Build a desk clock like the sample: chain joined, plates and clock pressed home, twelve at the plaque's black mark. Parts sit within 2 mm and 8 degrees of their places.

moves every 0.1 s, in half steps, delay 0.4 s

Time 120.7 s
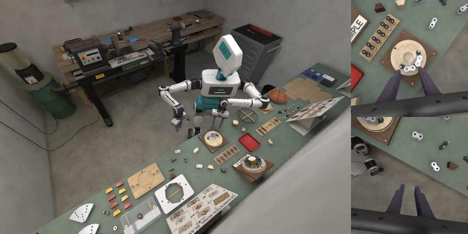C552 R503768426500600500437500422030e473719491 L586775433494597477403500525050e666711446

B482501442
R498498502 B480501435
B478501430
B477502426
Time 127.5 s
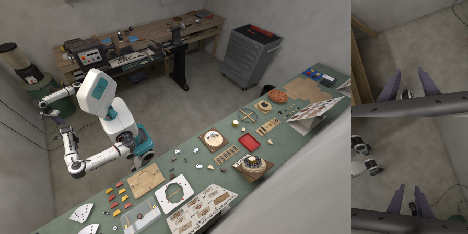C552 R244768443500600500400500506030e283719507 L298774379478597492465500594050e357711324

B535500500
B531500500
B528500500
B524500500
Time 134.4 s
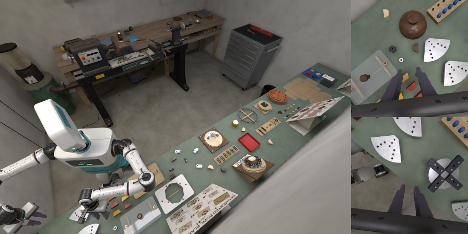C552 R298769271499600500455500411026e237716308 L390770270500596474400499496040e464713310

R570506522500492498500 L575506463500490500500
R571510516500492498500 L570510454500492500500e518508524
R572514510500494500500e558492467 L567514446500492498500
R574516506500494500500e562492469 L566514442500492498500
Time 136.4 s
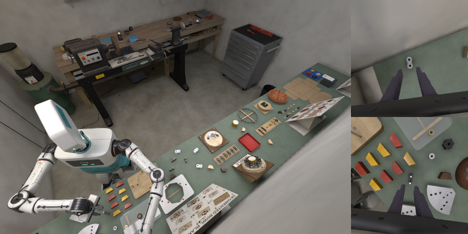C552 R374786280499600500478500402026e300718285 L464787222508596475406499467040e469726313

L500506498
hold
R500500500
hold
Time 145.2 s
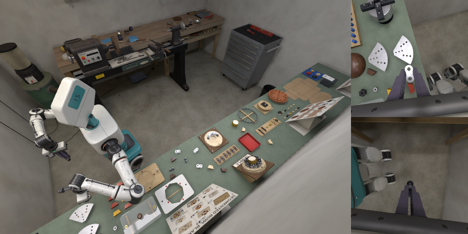C552 R293767368500600500408500461006e247709423 L354762296475596489460500591023e441726293

R500500498 B497500488
R502500498500498500500 L502500498502498500500 B498500496
B496500500
B490500500
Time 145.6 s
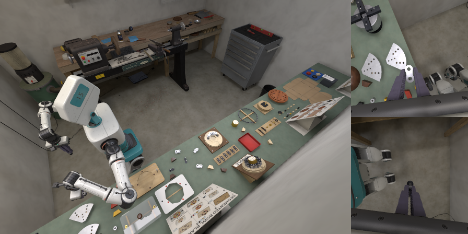C552 R293767379500600501404500471006e254709441 L345762301474596492470500595023e430726288

B483500500
B476500500
B471500500
R500498500 B466500500
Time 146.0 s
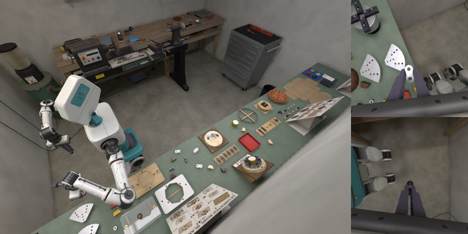C552 R294767380500600501404500472006e257709445 L346762302474596493470499596023e430726289

B460500500
B455500499
B451500499
B446500500
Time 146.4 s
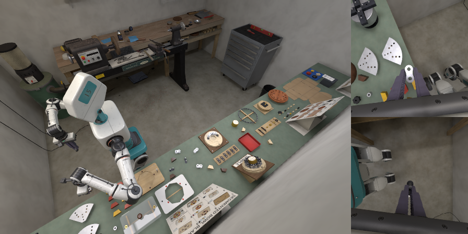C552 R305767387500600501404500472006e268709451 L356762308474596493470499595023e441726295

B442500500
B439500500
B436500500
B433500500
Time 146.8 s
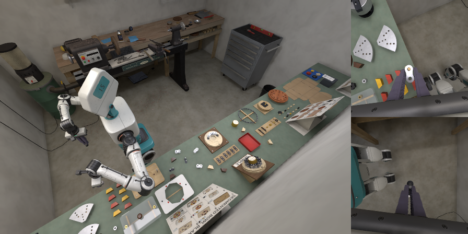C552 R323767398500600501404500472006e286709463 L374762320474596493470499596023e459726307

B431500499
B429500499
B428500500
B428500500
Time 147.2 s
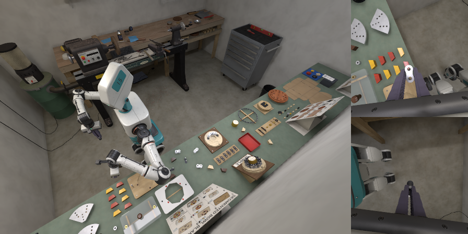C552 R343767411500600501404500472006e304709473 L395762333474596493470499596023e477726317

B428500500
B428500499
B429500499
B431500500
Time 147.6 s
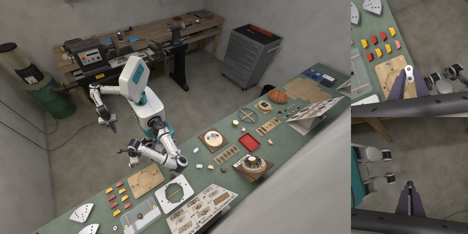C552 R374767430500600501404500472006e337709494 L425762352474596493471499596023e510726338

B433500500
B435500500
B438500500
B442500500
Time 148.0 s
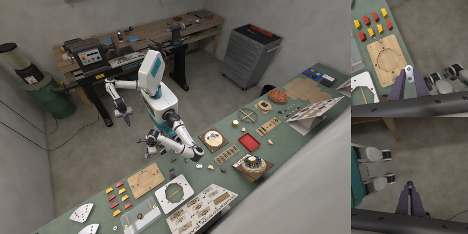C552 R397767445500600500404500472006e357709507 L449762366474596493471499596023e530726350

B446500499
B450500499
B454500500
B460500500
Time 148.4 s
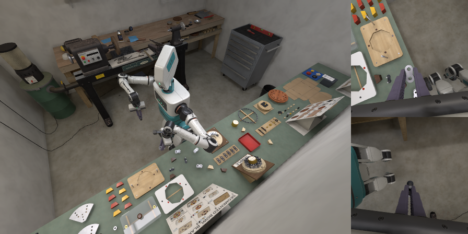C552 R424767462500600500404500472006e387709526 L475762383474596493471499596023e560726369

B465500500
B471500500
B476500500
B482500500
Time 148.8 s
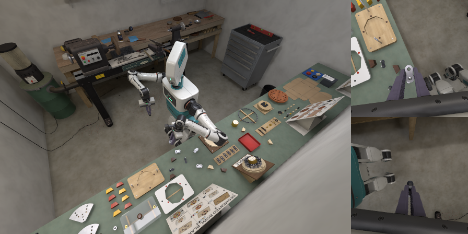C552 R441767472500600500404500472006e404709536 L493762393474596493471499596023e577726380

B488500500
hold
B499500502
B501500507
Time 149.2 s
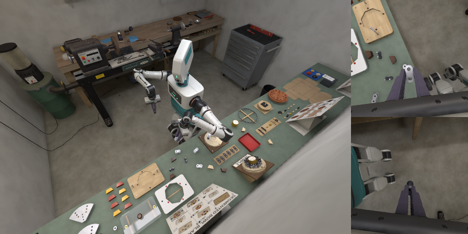C552 R450767478500600500404500472006e412709541 L501762399474596493471499596023e585726384

B502500514
B503500521
B503500528
B503500534
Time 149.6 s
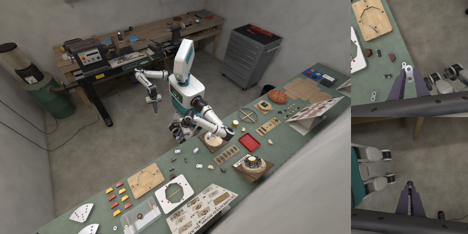C552 R451767478500600501404500472006e415709543 L503762400474596493470499596023e587726386

R502500500 B504500540
L502500500 B506500546
B507501552
R500500498 B507501557
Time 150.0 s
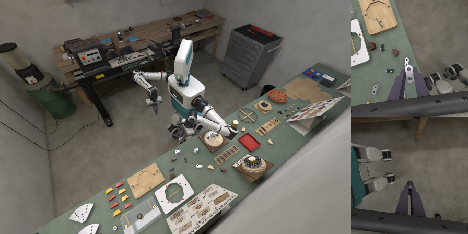C552 R453767472500600501406500465006e412709535 L510762397475596491464499593023e594726389

B507500561
B508500566
L500498502 B508501570
L502500500 B509501573
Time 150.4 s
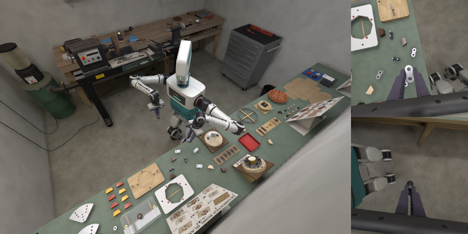C552 R458767459500600501412500452006e408709517 L526762394476596487450499587023e609726398

B509501576
B509500579
B510500581
B510501582
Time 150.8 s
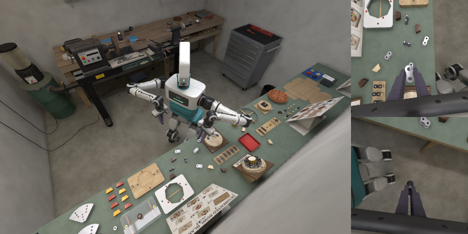C552 R470767441499600501426500433006e408709483 L551762394480596482432499573023e632726419

B510501583
R502500500 B510501584
B510501583
B510501582
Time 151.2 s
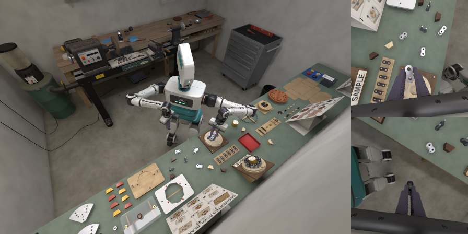C552 R483767428499600500442500418006e413709459 L573762399484596478417499556023e645726438

B510500581
B510500579
B509501577
B509501574
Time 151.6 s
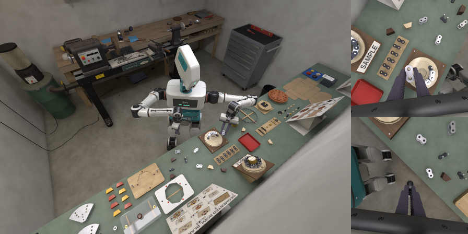C552 R503767416499600500465500406006e428709428 L597762410490596475406499534023e657726466

B508501570
B508500566
B507500562
B507500557
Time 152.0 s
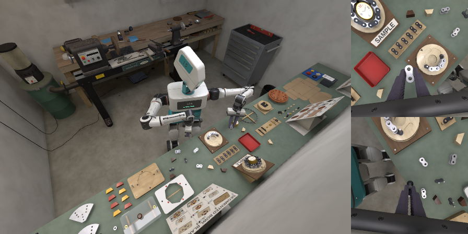C552 R527767409499600500491500400006e454709398 L619762429497596473400499507023e661726503

B506501552
B506501546
R498500500 B505500540
L498500498 B504500534
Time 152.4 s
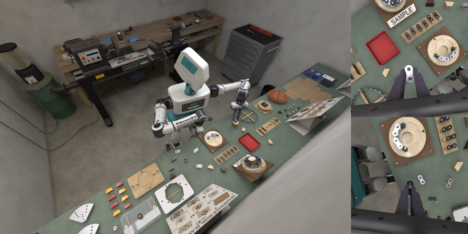C552 R542767408499600500508500400006e470709386 L629762443502596473400499490023e659726521

B503500528
B503500522
B502500515
R498500498 L500498498 B501500508
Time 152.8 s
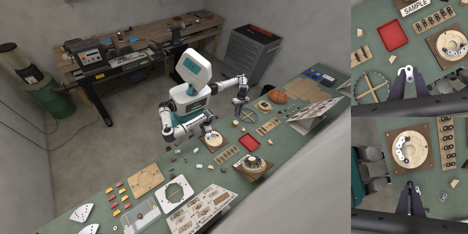C552 R554767409499600500522500402006e487709377 L636762456505596473403499477023e655726538

hold
hold
hold
hold
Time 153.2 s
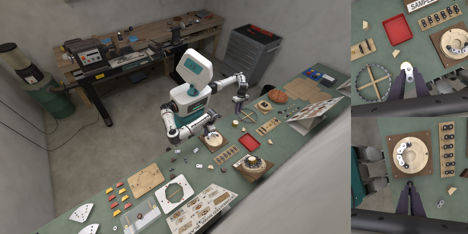C552 R559767410499600500528500404006e495709373 L638762461507596474404499471023e652726545

R512508500
R526516498
R540526496
R548532497500498500500
R552536497
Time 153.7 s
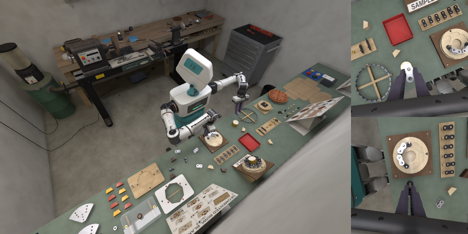C552 R559767410499600500528500404006e495709373 L638762461507596474404499471023e652726546

R554538496500498498500
R556538496
R556538496
R550542497
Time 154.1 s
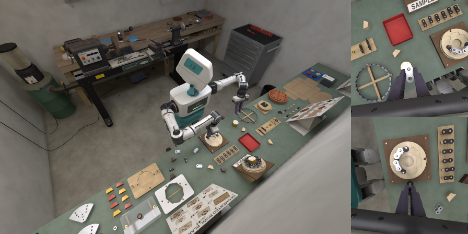C552 R567772409499600500528500404006e502712374 L638762461507596474404499471023e652726546

R544544498
R532544497500498498500
R518542497e513516504
R510534499
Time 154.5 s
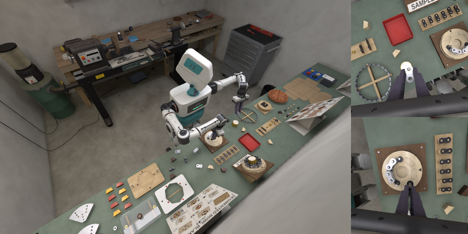C552 R579781408499600500529500404006e512717377 L638762461507596474404499471023e652726546

R504524499
R502512500
hold
R500500500
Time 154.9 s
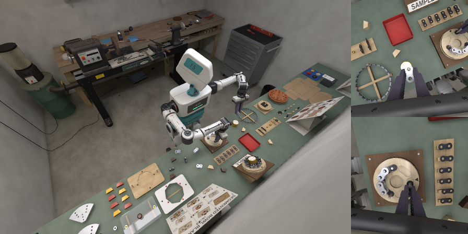C552 R587790408499600500530500405006e518722379 L638762461507596474404499471023e652726546

hold
Le503512493
R500504500
R500508502
R500508502
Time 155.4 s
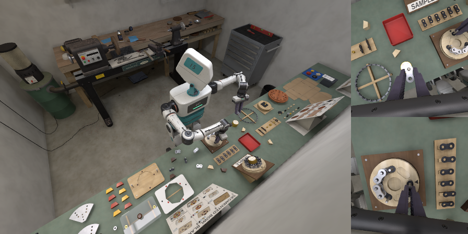C552 R587794408500600500530500405006e518723379 L638762461507596474404499471023e652725546

R498510502
R500508500
R500506500
R500504500
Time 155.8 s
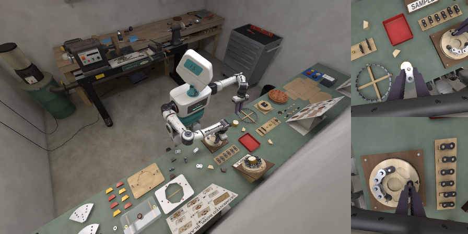C552 R587795408500600500530500405006e518725379 L638762461507596474404499471023e652727545

R500504500
hold
hold
R500502500500500500518
